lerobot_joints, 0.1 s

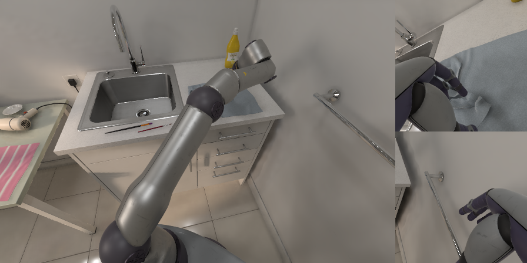R joints -37 -5 97 -44 75 49, 395 -242 1225, 0 0 -100, 98 -20 0, 106, tips 16 -12 136, 28 115 137, 6 116 138, -18 116 134. L joints -19 59 47 -54 83 95, 684 208 974, -2 -4 -100, -38 -92 5, 25, tips 16 -18 137, 25 -83 139, 6 -36 98, -11 -31 88. Head 27 49. Camera 40 35 1442, 59 30 -75, 45 -89 0
{"right_j1.pos": -37.2, "right_j2.pos": -5.1, "right_j3.pos": 97.3, "right_j4.pos": -43.7, "right_j5.pos": 74.7, "right_j6.pos": 49.1, "right_grip.pos": 100, "right_thumb_x.pos": 16.4, "right_thumb_y.pos": -12.1, "right_thumb_z.pos": 135.7, "right_index_x.pos": 28.4, "right_index_y.pos": 114.7, "right_index_z.pos": 137.3, "right_middle_x.pos": 5.5, "right_middle_y.pos": 115.6, "right_middle_z.pos": 137.8, "right_ring_x.pos": -17.6, "right_ring_y.pos": 115.8, "right_ring_z.pos": 133.9, "left_j1.pos": -18.7, "left_j2.pos": 58.7, "left_j3.pos": 46.9, "left_j4.pos": -53.8, "left_j5.pos": 83.5, "left_j6.pos": 94.7, "left_grip.pos": 24, "left_thumb_x.pos": 16.2, "left_thumb_y.pos": -17.8, "left_thumb_z.pos": 137.1, "left_index_x.pos": 25.3, "left_index_y.pos": -82.9, "left_index_z.pos": 138.6, "left_middle_x.pos": 5.5, "left_middle_y.pos": -36.5, "left_middle_z.pos": 98.2, "left_ring_x.pos": -10.9, "left_ring_y.pos": -30.7, "left_ring_z.pos": 88.1, "pan.pos": 26.9, "tilt.pos": 48.6}

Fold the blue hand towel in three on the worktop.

{"right_j1.pos": -37.2, "right_j2.pos": -5.1, "right_j3.pos": 97.2, "right_j4.pos": -43.6, "right_j5.pos": 74.8, "right_j6.pos": 49.0, "right_grip.pos": 100, "right_thumb_x.pos": 16.4, "right_thumb_y.pos": -12.0, "right_thumb_z.pos": 135.8, "right_index_x.pos": 28.4, "right_index_y.pos": 114.7, "right_index_z.pos": 137.3, "right_middle_x.pos": 5.5, "right_middle_y.pos": 115.6, "right_middle_z.pos": 137.8, "right_ring_x.pos": -17.6, "right_ring_y.pos": 115.8, "right_ring_z.pos": 133.9, "left_j1.pos": -18.4, "left_j2.pos": 68.5, "left_j3.pos": 27.4, "left_j4.pos": -55.2, "left_j5.pos": 92.8, "left_j6.pos": 91.9, "left_grip.pos": 16, "left_thumb_x.pos": 16.3, "left_thumb_y.pos": -22.9, "left_thumb_z.pos": 136.6, "left_index_x.pos": 24.3, "left_index_y.pos": -77.5, "left_index_z.pos": 138.1, "left_middle_x.pos": 5.5, "left_middle_y.pos": -36.6, "left_middle_z.pos": 98.2, "left_ring_x.pos": -10.7, "left_ring_y.pos": -30.8, "left_ring_z.pos": 88.2, "pan.pos": 26.7, "tilt.pos": 48.6}
